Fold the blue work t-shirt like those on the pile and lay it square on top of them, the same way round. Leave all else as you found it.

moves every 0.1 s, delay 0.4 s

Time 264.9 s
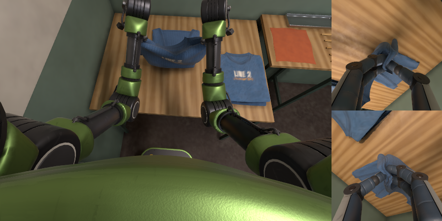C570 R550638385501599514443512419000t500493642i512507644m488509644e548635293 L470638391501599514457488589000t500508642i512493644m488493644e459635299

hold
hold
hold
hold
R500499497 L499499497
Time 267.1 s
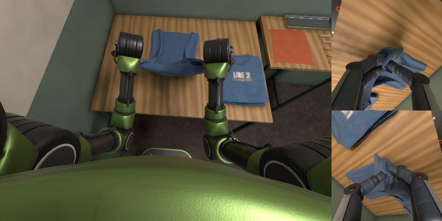C570 R550647356502598522450520415000t500493642i512507644m488509644e552649259 L465647362501598522464480591000t500508642i512493644m488493644e451649267

R499529472502497500500 L498530473502503501500
R498528475502497500500 L498528476502503500500
R498527477502497499500 L498526478502502500500
R498525479502498499500 L498524480502502500500
R498523481502498499500 L498524481502503501500
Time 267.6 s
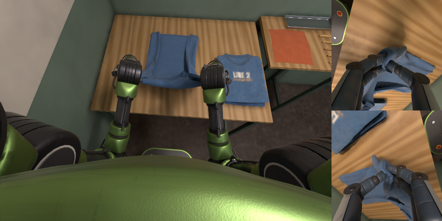C570 R549661342502597525455523414000t500493642i512507644m488508644e557651237 L464660348502597525469477592000t500508642i512493644m488494644e444651244

R499522483502498499500 L499523482502503501500
R499521485502497499500 L499521484502502501500
R500520487 L499519487502502500500
R500518489502498500500 L499517489502502500500
R500516490 L499515491
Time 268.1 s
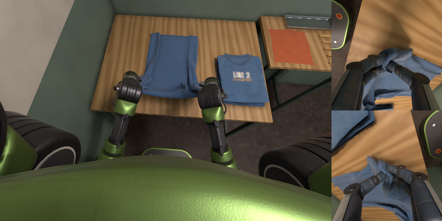C570 R548672333502596528458526413000t500493642i512507644m488508644e561649221 L463672339502596528473474593000t500508642i512493644m488494644e438649229

R500513491501498500500 L500512492501501500500
R500508495 L500508494
hold
hold
hold
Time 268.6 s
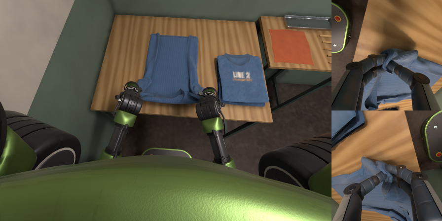C570 R548681328502595530461529412000t500493642i512507644m488508644e564647213 L463681334502595530475471593000t500508642i512493644m488494644e435647222

hold
hold
L500500500
hold
hold
L499499500
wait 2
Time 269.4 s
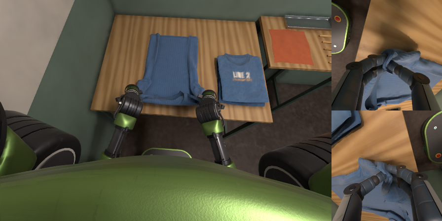C570 R548683327502595530462529412000t500493642i512507644m488508644e564647212 L463682334502595530476471593000t500508642i512493644m488494644e435647221

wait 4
R500500498 L500500499
R500502495502501499500 L499502496502500500500
R500504492503501499500 L498504492503500500500
R500506488504501500500 L497506487504499500500
R500507485504501500500 L497508485504499499500
R500509483505502500500 L497509483505499499500
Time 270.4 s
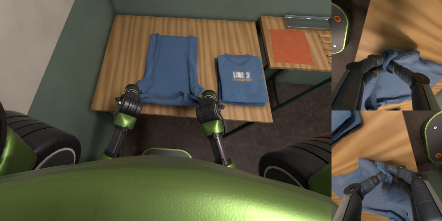C570 R548683326502595531462529412000t500493642i512507644m488508644e564646212 L463682333502595531476471592000t500508642i512493644m488494644e434646220

R500511483505502500500 L496510483505499499500
R500513483506502501500 L497512482506498499500
R500513483506501501500 L496513483506498499500
R500513483506501500500 L496514483506498499500
R500513484506501500500 L496514484505499499500
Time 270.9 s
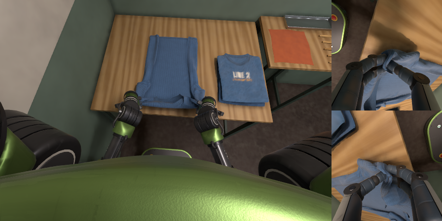C570 R548687320503593537460535416000t500493642i512507644m488508644e570643204 L462686327503593537474465590000t500508642i512493644m488494644e429642212

R500513486505502500500 L496513486505499499500
R501512488505502500500 L497512488505499499500
R501511489504502500500 L497511489504498499500
R500509490504501500500 L498509491503499499500
L498506494502499500500
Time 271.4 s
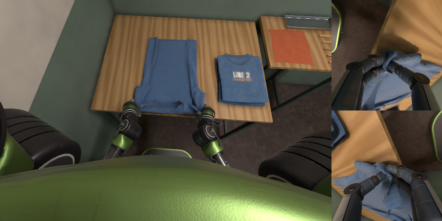C570 R548693313503589546458543420000t500493642i512507644m488508644e578638199 L460692320504589546471457586000t500508642i512493644m488494644e421637206

R500502497
hold
hold
hold
hold
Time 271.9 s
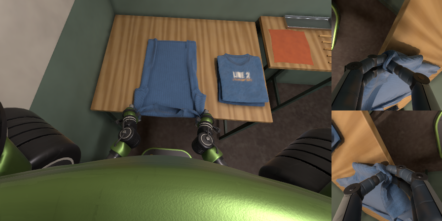C570 R548696310504586550456547423000t500493642i512507644m488508644e584636198 L459696317503587550469454583000t500508642i512493644m488494644e416635205

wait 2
R500501502500499500500 L500500502500501500500
R500502503500498499500 L500501504501502501500
R501503505500498499500 L500503505501503501500
R501503506500497498500 L499504506501503502500
R502503507500497498500 L499504507500503502500
R502503508501496498500 L500504508500503502500
R502504509501496498500 L500504509501504502500
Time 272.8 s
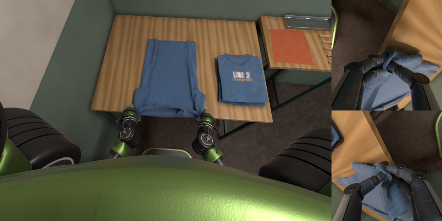C570 R548697311504587550458547422000t500493642i512507644m488508644e582637198 L459696318504586550471453583000t500508642i512493644m488494644e418635205

R502504510501496497500 L500504511501504503500
R501504511500496497500 L499503512501505503500
R501503513500496497500 L500503513501505503500
R501503514500496498500 L500502514501504502500
R502502515500496498500 L501502515500504502500
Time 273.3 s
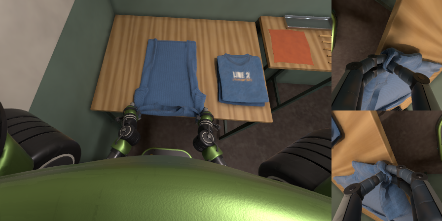C570 R549698314504586551464548420000t500493642i512507644m488508644e577638197 L459698321504586551477452584000t500508642i512493644m488494644e423637205

R502502516500496498500 L500502517500503502500
R502502518500497498500 L500502518500503502500
R502502519499497498500 L501502519500503502500
R503501520499497498500 L501502519499503502500
R503501519499497498500 L501501518499503502500
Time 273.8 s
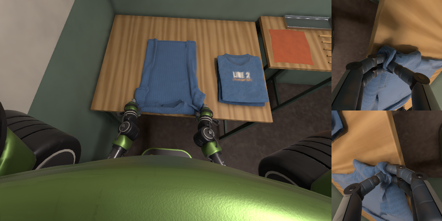C570 R549700320504586551471550418000t500493642i512507644m488508644e571641200 L459699328504586551484450585000t500508642i512493644m488494644e429640207

R503501518499497498500 L501500517499503502500
R502500516 L501500516499503501500
R502499515500498499500 L500499515500503501500
R502499514500498499500 L500499514500502501500
R502499513499498499500 L500499514500502501500
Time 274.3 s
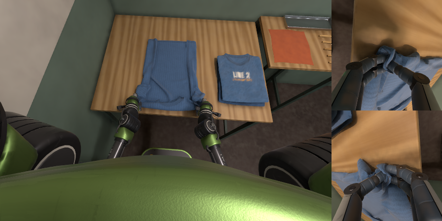C570 R550700329504587550476549416000t500493642i512507644m488508644e565644205 L460700336503587550490451586000t500508642i512493644m488494644e434644213

R502499511499498499500 L500500513
R501499511 L500500512500502501500
R501500509500499499500 L500500510t500481490
R502500509500499499500 L500500509499501501500
R502500508 L500500507499501501500
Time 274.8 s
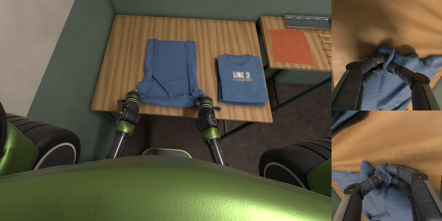C570 R551700335504587549480549415000t500493642i512507644m488508644e562646210 L460700343504587549494451587000t500508642i512493644m488494644e438646218

R502500506499499499500 L500500506
R501500503 Lm500514494
hold
L500500500
hold
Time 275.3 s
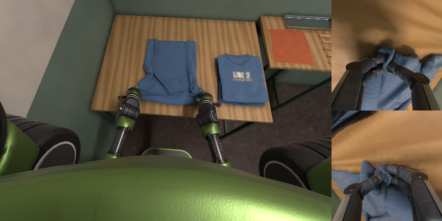C570 R552700340504587549482548414000t500493642i512507644m488508644e560647214 L460700347504588548496452588000t500508642i512493645m488494644e439647222

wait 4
R500499499
R500497497 L499498496
R499495493500500501500 L499495492
R499494489499501501500 L499493488499499500500
R499493486 L499492486
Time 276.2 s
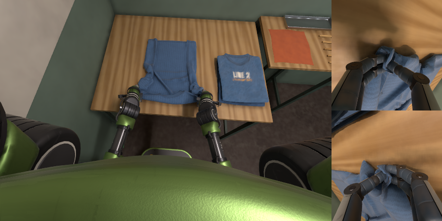C570 R552700340504588548483548414000t500493642i512507644m488508644e560647214 L460700348504588548496452588000t500508643i512493645m488494644e439647222

R498492484499501500500 L499492485498499500500m500514493
R498492483498502501500 L499492483498499499500
R498495482 L499494481498498499500
R498497481498502501500 L499496480498498499500
R498499479498502501500 L498498478497498500500
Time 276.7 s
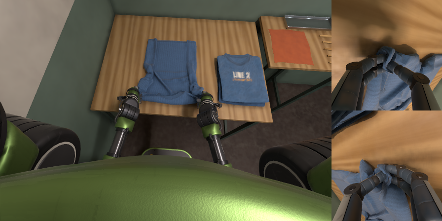C570 R551697336504588547481547414000t500493642i512507644m488508644e562646210 L460697343503588547495453588000t500508643i512493645m488494644e438646218

R498498477497502501500 L498499476497498500500
R498499477497501501500 L498499476497498500500
R498499478497501501500 L498500477497499499500
R498500479497502501500 L498500480497499499500
R498500481496502501500 L499501481496498499500
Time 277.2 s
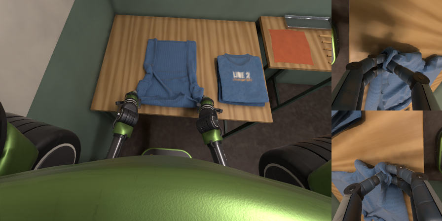C570 R550696327504590544478543413000t500493642i512507644m488508644e565643204 L459695334503590544492457590000t500508643i512493645m488494644e434643212

R499501483496502501500 L499501484496498500500
R499502486496502501500 L499502486496498500500
R499503487 L499503488497499500500
R499503489497501501500 L499503490497499500500i500516492
R499503491497501501500 L499503491497499500500
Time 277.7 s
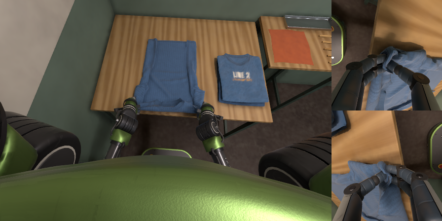C570 R549696317503592539475538411000t500493642i512507644m488508644e570640199 L458696325503592539489462592000t500508643i512493645m488494644e430640206

R499502493 L499503493
R499502496498501500500 L499502495
R500501498
hold
L500500500
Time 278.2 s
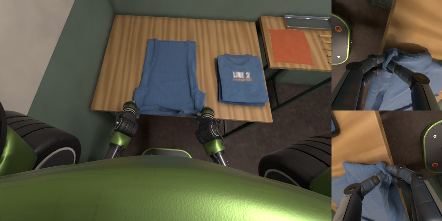C570 R549697313502594535472534410000t500493642i512507644m488508644e572639197 L458697320502594535487466593000t500508643i512493645m488494644e428638205

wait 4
Li500515493m500513494
Rt500506497i500497498m500497498 Lt500493496i500505497m500503498
Rt500483503i500517502m500517502 Lt500516502i500483502m500482502
Rt500470504i500526503m500530503 Lt500529503i500475502m500468502
Rt500466504i500533502m500532502 Lt500533503i500468502m500468502
Rt500478501i500522500m500521500 Li500478500
Ri500511500m500508500 Lt500510500i500488500
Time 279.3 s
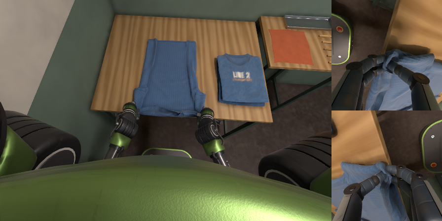C570 R549698312503594534472533410000t500493642i512508644m488509644e572639197 L458697319502594534487466593000t500508643i512492645m488493644e428638204

Ri500503500m500502500
Li500499500m500499500
hold
hold
hold
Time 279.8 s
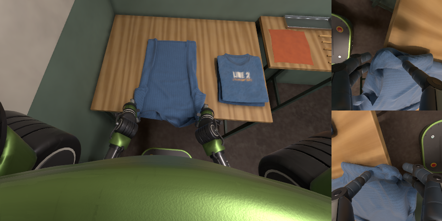C570 R549698312503594534472533410065t500459645i512540647m488541647e572639197 L458697319502594534487466593064t500541646i512460647m488460646e428638204

hold
hold
R500499500
R501496500 L499497501499499500500
R502493500 L498493501
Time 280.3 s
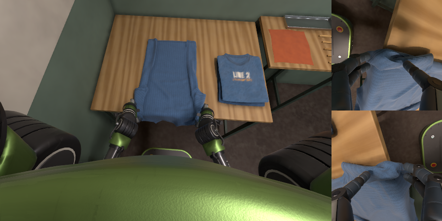C570 R549698312503594534472533410066t500458645i512540647m488541647e572639197 L458697319502594534487466593065t500541646i512460647m488460646e428638204

R503489500499501501500 L498489501499499499500
R504487500 L497487500499499499500
R504485500499501501500 L496485501498499499500
R504483501499501500500 L496483502498499500500
R503481501498502500500 L497481503498498500500
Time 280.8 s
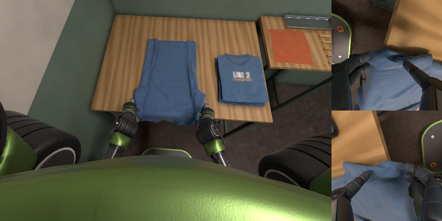C570 R549696312503594534472533410066t500458645i512540647m488541647e572639197 L458696319502594534486467593065t500541646i512460647m488460646e429638204

R503479502498502501500 L499479503
R502478504498503501500 L500477505498497499500
R501477507497504501500 L501477507497496499500
R500476512497505501500 L502477511496495499500
R501476516497504502500 L502477514497496499500
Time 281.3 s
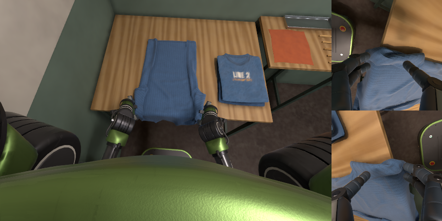C570 R551689312502595532469531410066t500458645i512540647m488541647e569639197 L456688320502595531484469594065t500541646i512460647m488460646e431639205

R501477518497504502500 L501478517497496499500
R501479518497504501500 L501479518497496499500
R501481517497504501500 L500481517497496500500
R501483514 L500483514498497500500
R500489509 L500488509
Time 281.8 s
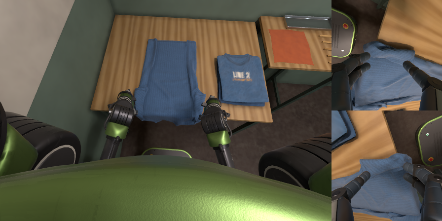C570 R551678317502596528463526411066t500458645i512540647m488541647e565644205 L457678324502596527478474594065t500541646i512460647m488460646e434643213

R500495504500501500500
R500498500
R500499499
hold
R500499501t500504500i500496500m500496500 L501500500t500496500i500504500m500504500
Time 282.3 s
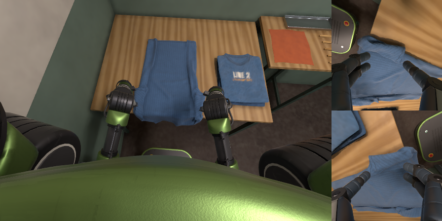C570 R552671323502597524459523412066t500458645i512540647m488541647e562647214 L457671331501597524473477594065t500541646i512460647m488460646e438647222

R499497507499500500500t500512500i500489500m500488500 L503498506499500500500t500489500i500511500m500511500
R499495513498499500500t500507499i500495499m500495499 L505495513498500500500t500493499i500505499m500505499
R498493519497499500500t500502500i500498500m500498500 L507492519497500500500t500498500i500502500m500502500
R497492523496499500500t500502500i500498500m500498500 L508492523496501500500t500498500i500502500m500501500
R496491527496499500500t500512498i500490499m500490499 L510492527496501500500t500488498i500510499m500510499
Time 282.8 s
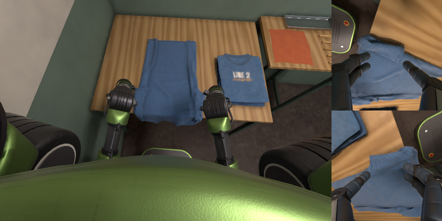C570 R552671323502597524459523412062t500460645i512539647m488539647e562648216 L457670331501597524473477594061t500540646i512461647m488461647e438648223

R496491530496499500500t500503500i500497500m500497500 L512491529496501500500t500497500i500503500m500503500
R495491533495499501500t500505499i500495499m500495499 L512491531495501501500t500494499i500505499m500504499
R495491535495499501500t500497501i500501500m500501500 L512490533495501501500t500503501i500499501m500499501
R495491537495499500500 L513490535495501500500m500500501
R494493538495499500500i500501501 L513491536495501500500
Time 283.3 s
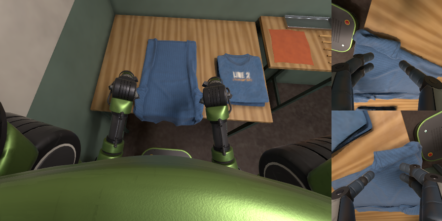C570 R551667333502598519460518410040t500472644i512529646m488529646e558651231 L461667341501598519474482595040t500528645i512471646m488471646e443651240

R494494540495499500500 L512493537495501500500
R494496541495499500500 L511495537495501501500
R494497541494499501500 L510497538494501501500
R493498540493499501500 L511498539493502501500
R492499540493499501500 L511499540493502500500
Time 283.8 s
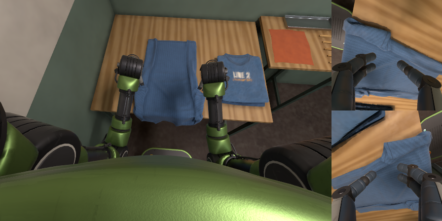C570 R548664350501599511461510408042t500470645i512529646m488529646e553650254 L466664356501599511476490596042t500530645i512471647m488471647e450650262

R492500540493498501500 L511500540493502500500
R492499539493498501500 L510500540493501500500
R493498538494498500500 L509500539493501500500
R493498536494499500500 L508499536494501500500
R494499535494499501500 L508499533495502500500
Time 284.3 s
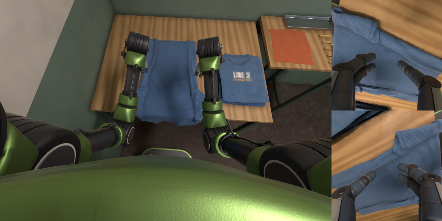C570 R545664368500600500463499407042t500470645i512529647m488529646e550644277 L471663374500600500478500598042t500530645i512471647m488471647e455644284

R494500533495499501500 L508500531495502500500
R494500530496499501500 L507500528495501501500
R494500526496499500500 L506500525496501501500
R495500522497499500500 L506500521497501500500
R497500514498499500500 L504500513
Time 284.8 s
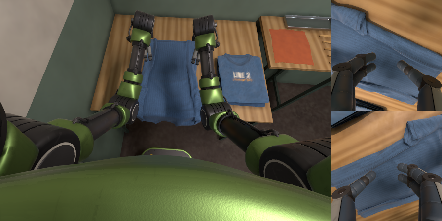C570 R542664385499599488465489407042t500470645i512529647m488529646e548633296 L476664391499599489480511597042t500530645i512471647m488471647e460633302

hold
hold
hold
hold
R500499499
